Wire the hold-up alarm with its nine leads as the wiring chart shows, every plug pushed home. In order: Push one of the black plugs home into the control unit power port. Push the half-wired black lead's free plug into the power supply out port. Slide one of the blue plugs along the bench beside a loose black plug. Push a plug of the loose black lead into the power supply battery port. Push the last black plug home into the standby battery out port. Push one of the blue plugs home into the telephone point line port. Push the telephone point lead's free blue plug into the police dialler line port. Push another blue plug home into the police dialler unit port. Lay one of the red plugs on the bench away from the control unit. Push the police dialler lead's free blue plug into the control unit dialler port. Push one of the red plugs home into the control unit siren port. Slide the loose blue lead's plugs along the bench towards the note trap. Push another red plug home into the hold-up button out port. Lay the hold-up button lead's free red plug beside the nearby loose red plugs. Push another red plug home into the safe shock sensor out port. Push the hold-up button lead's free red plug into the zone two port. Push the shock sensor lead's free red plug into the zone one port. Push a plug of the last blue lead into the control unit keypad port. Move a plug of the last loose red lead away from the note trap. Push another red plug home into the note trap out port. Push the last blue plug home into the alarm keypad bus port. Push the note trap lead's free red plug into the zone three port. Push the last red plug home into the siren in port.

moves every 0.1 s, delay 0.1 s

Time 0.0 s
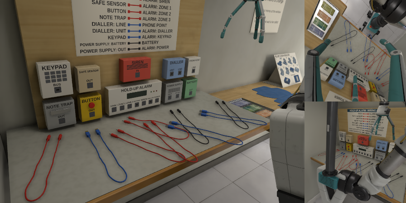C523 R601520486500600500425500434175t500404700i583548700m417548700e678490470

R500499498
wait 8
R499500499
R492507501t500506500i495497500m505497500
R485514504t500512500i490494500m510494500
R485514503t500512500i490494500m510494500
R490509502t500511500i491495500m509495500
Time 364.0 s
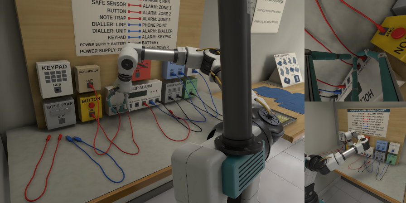C523 R464613483481594529448466578021t500481667i514507697m486507696e566544471

Rm498502502
Ri500501501
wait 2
R503488491
R507478481
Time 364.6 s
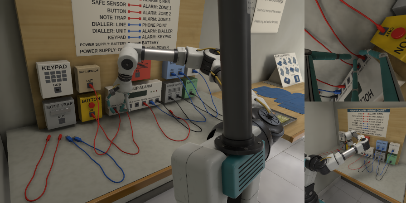C523 R464612483481594529448466578027t500481667i517510699m482510699e566544471

R512474463500497500500e508485496
R516478446500495500500e509485497
R517487434500493500500e506486495
R514493428500492500500
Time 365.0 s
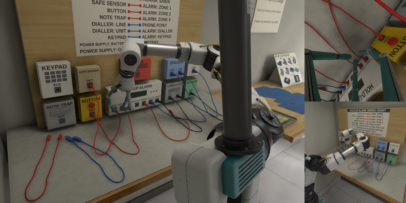C523 R467606468480594528445466576027t500481667i517510699m482510699e569539469

R509496426500492500500
R503498425500491499500
R495497426500491499500
R488497427500491499500e463487487
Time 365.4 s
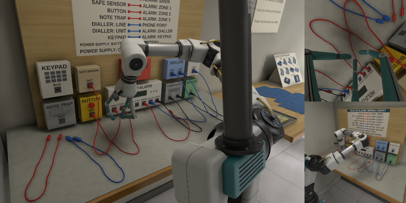C523 R468605445477594527438465570027t500481667i517510699m482510699e563534467

R478498430499492500500e455486482
R468500435499492500500
R455502445499492500500
R445503459500491500500
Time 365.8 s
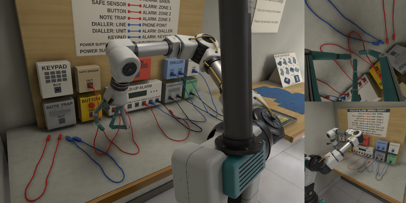C523 R459605424475594524432466564027t500481667i517510699m482510699e547530460

R441503485500491500500
R444503510500491500500
R455502529500492501500e488516502
R465501536500492501500
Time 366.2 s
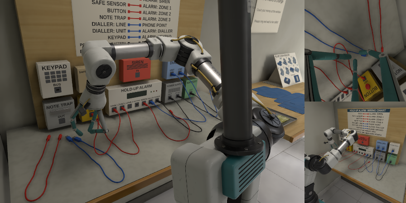C523 R440606423474594522426466558027t500481667i517510699m482510699e534534456

R475500532
R482499525
R489500515
hold
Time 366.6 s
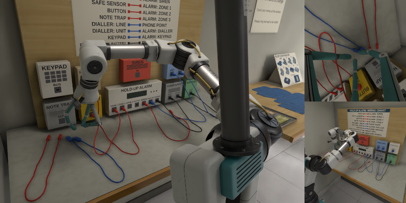C523 R434606433473594520423466554027t500481667i517510699m482510699e534536458

hold
R500499499
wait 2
R498512501500498500500
R495526503500496500500
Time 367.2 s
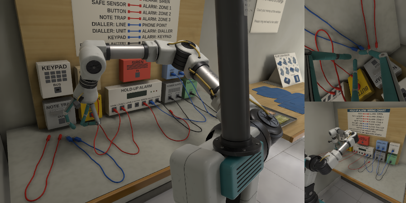C523 R433606434472594520423466554027t500481667i517510699m482510699e534537458

R495537505500494500500
R495539504500495500500
R497532502500496500500
R498524500
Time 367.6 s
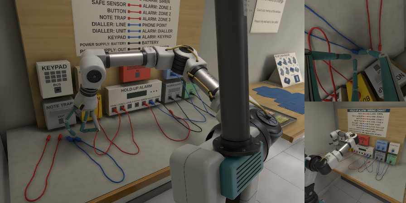C523 R431617435471594519420466550027t500481667i517510699m482510699e533544460

R499514500
hold
R500501499
hold
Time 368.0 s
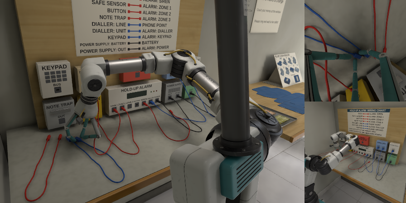C523 R431622436471594518420466549027t500481667i517510699m482510699e532546461

hold
hold
hold
R499500499
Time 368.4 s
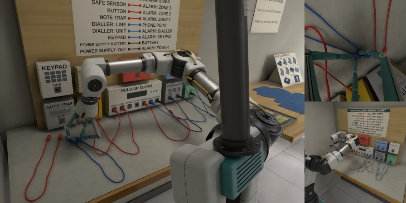C523 R431623436471594518420466549027t500481667i517510699m482510699e532546461

hold
hold
R500499499
hold
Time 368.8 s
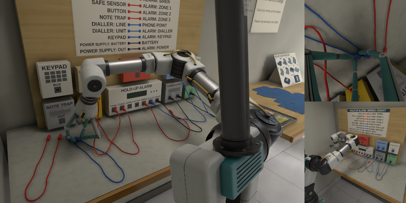C523 R431623436471594518420466549027t500481667i517510699m482510699e532546461

hold
Ri495497501m505498501
hold
Ri495497501m505497501
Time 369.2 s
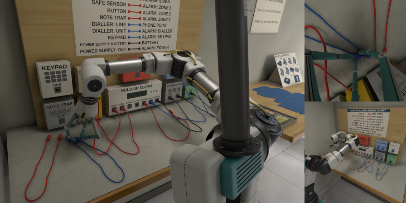C523 R431623436471594518420466549022t500481667i514508700m486508700e532546461

Ri493496500m507496500
Ri493496499m507496499
Ri492495498m508496498
Ri489495497m510496497
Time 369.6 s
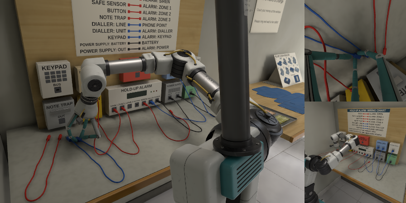C523 R431622436471594518420466549018t500481667i512506701m488506701e532546461

Ri488495496m512496496
Ri488496496m513497496
Ri487497496m514498496
Rm514499496
Rm515500496
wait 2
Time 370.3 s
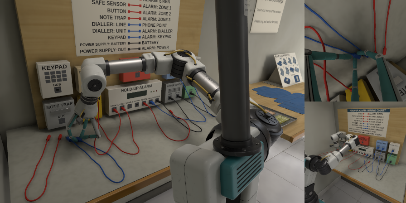C523 R431622436471594518420466549017t500481667i512506701m489506701e532546461

R500487497500502500500
R501475493500504500500e499487494
R503466478500507500500e494477487
R507466461500510500500
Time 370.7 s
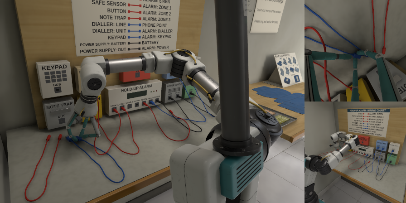C523 R431619435471594519421466551017t500481667i512505701m489507701e532542459

R513471447500513500500
R519476443501516500500
R528479447500517500500
R534481455500518500500
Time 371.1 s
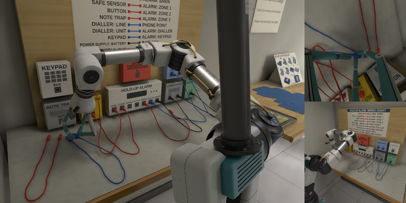C523 R435609420474594523429465562017t500481667i512504701m490508701e527533452

R535484464500518499500
R532486472500517499500
R522490481500512499500
hold
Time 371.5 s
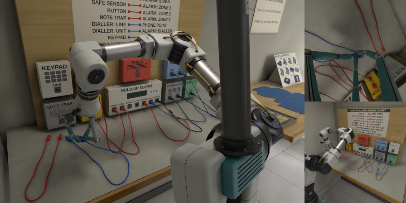C523 R446604409479594527442465574017t500481667i512504701m490508701e527526447

R504498496
hold
hold
hold
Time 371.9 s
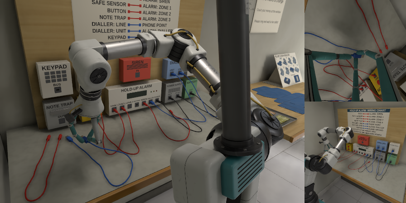C523 R448604407480594528445466576017t500481667i512504701m490508701e527526447

hold
R511498508500501500500e512499508
R523497519500502500500e526498517
R538495532500503500500e543498527
R547493540500504500500
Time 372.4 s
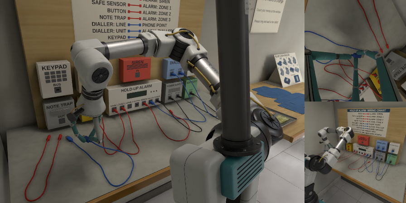C523 R452603411481594528446466577017t500481667i512503701m490508701e533525451

R551493545500504500500
R552493548500504500500
R549494552e566512529
R545496556500503499500e566514525
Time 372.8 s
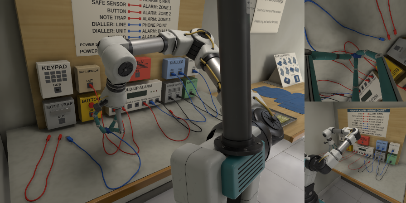C523 R468602425481594529449466579017t500481667i512503701m490508701e554527461

R540499560501504499500
R536502563501504499500
R533503565
R532502566
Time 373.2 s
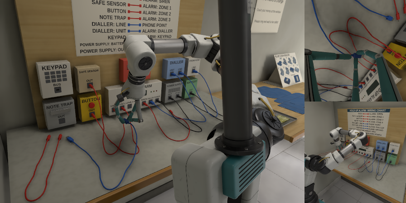C523 R482602444482594529452466581017t500481667i512504701m490508701e575533467

R532501567e560526509
R532502568500499500500e559526505
R530504569500498500500e553525502
R525505569501497500500
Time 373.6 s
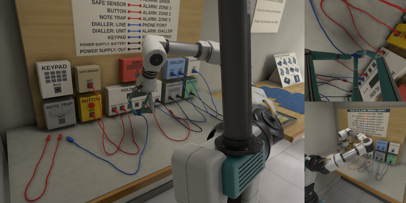C523 R493602466482594529452466581017t500481667i512504701m490508701e593541469

R515509567501497499500
R505511564501497499500
R494516554
R487519542501498500500
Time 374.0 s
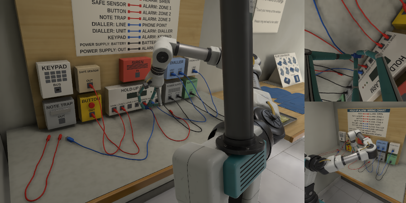C523 R498606488482594528449467579017t500481667i512504701m490508701e600548469

R484519527
R485517517
R490511508
hold
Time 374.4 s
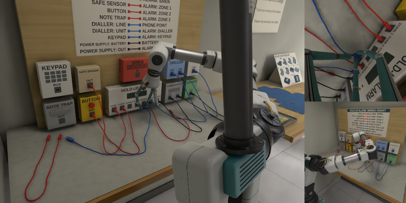C523 R494612498482594528448466579017t500481667i512504701m490508701e596550471

hold
hold
hold
hold
R496498500500506500500
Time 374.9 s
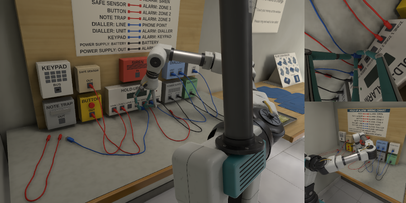C523 R493613499482594529448466578017t500481667i512504701m490508701e595550471

R493497502499513500500e484494501
R491496503498519499500e478491501
R492496503498520499500e478490500
R494496502499515499500e484496501
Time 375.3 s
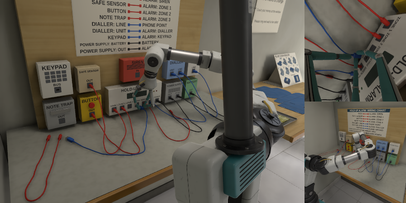C523 R491613500486595529459467585017t500481667i512503701m490508701e590548471

Re492497500
hold
hold
hold
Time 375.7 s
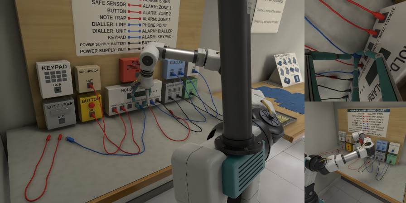C523 R491612501490595530468468589017t500481667i512503701m490508701e587546471

hold
hold
R499499500499501500500
R498499501498501499500
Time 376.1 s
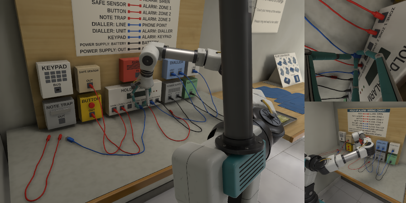C523 R491612500490595530468468589017t500481667i512503701m490508701e587547471

R497500502
R497499503
R497499503
R497499503
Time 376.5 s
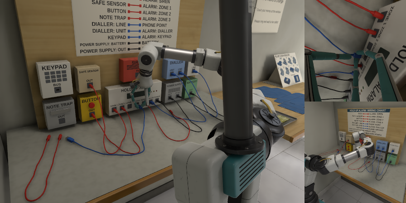C523 R490613501491595528468470590017t500481667i512503701m490508701e586547471

R496499503
R497499503
hold
hold
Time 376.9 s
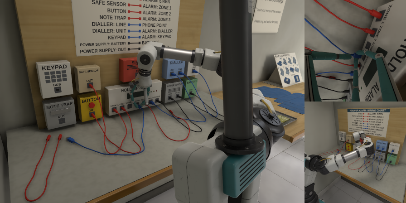C523 R489613503491595528469470590017t500481667i512503701m490508701e585547472

hold
R498498501
R497498502
R496498504
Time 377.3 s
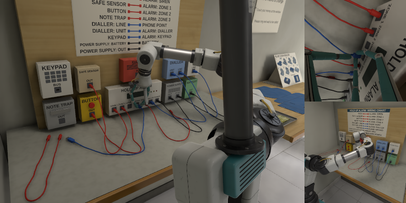C523 R489613503491595528468470590016t500481667i512502700m489507701e584547472

R496498504
R496498504
R496497504
hold
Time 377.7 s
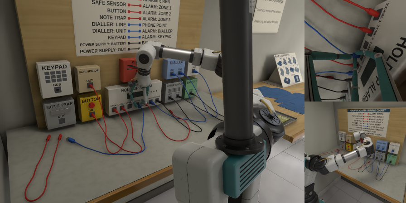C523 R488613505491596528468471590016t500481667i511500700m488505701e583547472

hold
hold
hold
R501499498
R503499495
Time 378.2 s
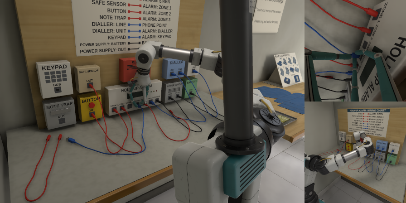C523 R487612505491596528468471590015t500481667i511500700m488504701e583547472

R504499495
hold
hold
hold
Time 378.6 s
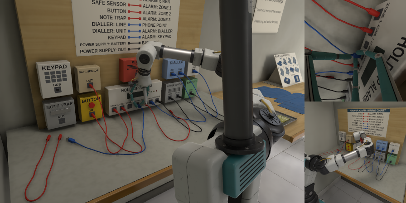C523 R488613504491595528468470590017t500481667i512503701m490508701e584547472

hold
R500498498
hold
R500497497
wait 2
Ri506503499m493504500
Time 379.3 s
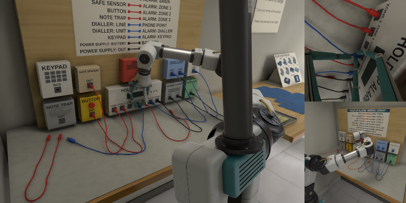C523 R488612504491595528469470590017t500481667i512503701m490508701e584547472

Ri505502498m494503499
Ri505502499
R500499499i505502500
Ri502503501m499499500
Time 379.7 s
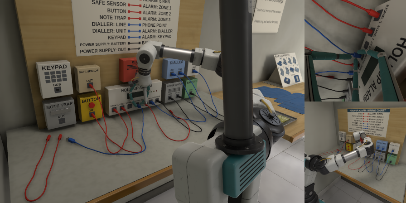C523 R488612504491595528468470590025t500481667i518506699m484511700e584547472

Ri500503501
Ri499503500
Rm500500499
Ri499502499
Ri499503500
Ri499504500
Ri499505501
Ri500505501
Ri501505501
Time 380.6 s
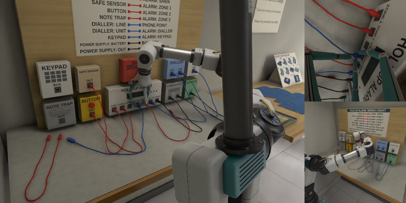C523 R488612504491595528468470590026t500481667i516510700m483510699e584547472

R501499497501497500500i502504501
R504500494502490501500i502503501
R506501491503484502500i503502501
R508502490503479502500i501498500
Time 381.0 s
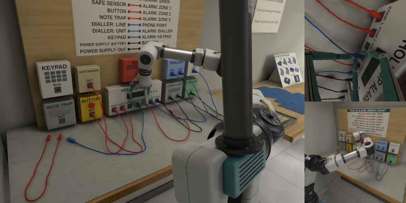C523 R489613503488595529461468587028t500481667i518513701m483510699e587548471

R507501492503482502500i499497499
R504500495502488501500
hold
R500499497500498500500
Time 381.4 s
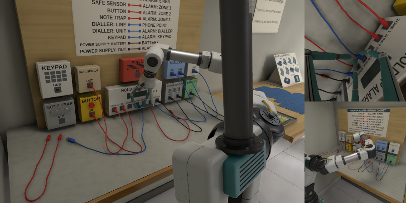C523 R490613501481594529448465578027t500481667i518510700m483510699e593550471

R499499498
hold
Ri493496500m505496501
Ri490494498m509494498
Ri490494498m510494498
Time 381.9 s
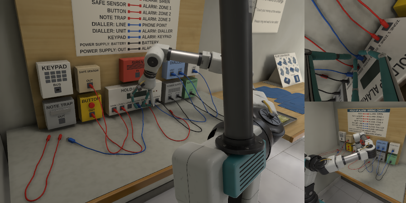C523 R490613501481594529448466578019t500481667i512507700m487507700e593550471

Ri489494496m512494496
Ri488495496m513494495
Rm514496495
Rm514498495
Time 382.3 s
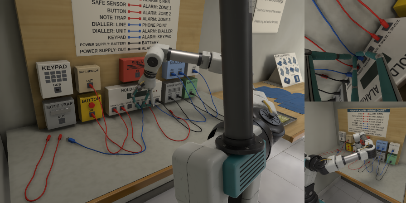C523 R490613501481594529448466578010t500481667i508503698m493502697e593550471

Rm515500495
Rm516501495
Rm516502495
hold
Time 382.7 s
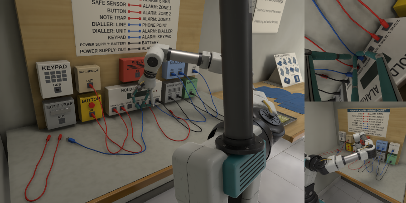C523 R490613501481594529448466578010t500481667i510503698m495502697e593550471

hold
R500498501
R500498505
R498498508
R495497511
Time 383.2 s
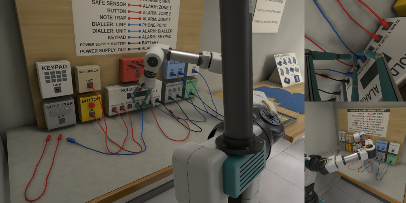C523 R490613501481594529448466578009t500481667i511501698m497500696e593550471

R492497512i488500497m512505496
R491497513i488503497m508507498
R490497513i490507499m507510500
R490498513i496510501m506513501
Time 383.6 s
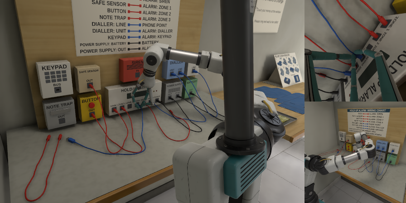C523 R489613504482594528448467578014t500481667i511493696m497492694e590550472

R491499512i491507499m511512499
R492500512i491509500
R494500511
R496499509
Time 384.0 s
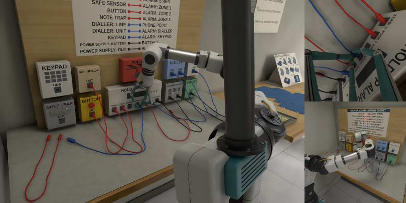C523 R488613506482594528447467578021t500481667i512488695m498486692e589550472

R496496507
R495496506
hold
R494498504
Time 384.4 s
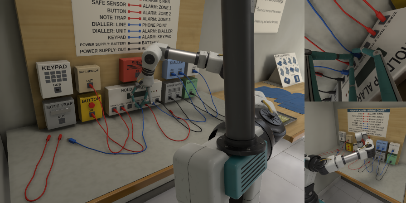C523 R488613507482594528447467578022t500481667i512486695m497486692e589550472

R499499498
R504499491e510500499
R508500486e515499498
R509500485
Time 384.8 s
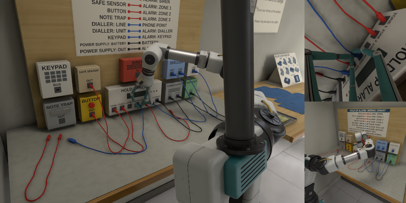C523 R489613505482594528448466578015t500481667i511492697m497492694e591550472

R507499487i490503498m513507497
R505499490i489497496m513500495
Ri490496496m511498495
R502498495i491497497m510499496
